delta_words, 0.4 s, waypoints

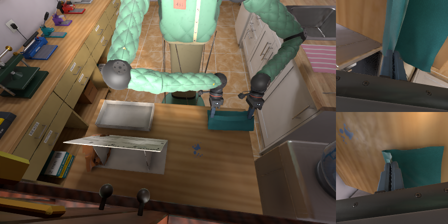R 219 798 464, -6 88 -48, 10 48 87, 2. L 432 801 452, -5 88 -47, 10 48 87, 2. Base. Camera 868, -4 85 53, 100 5 0

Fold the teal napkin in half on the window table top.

R right 2 down 20 away 25 tipnear 6 tipleft 1 close 1 L down 19 away 26 tipnear 6 tipleft 1 close 1 B500500500
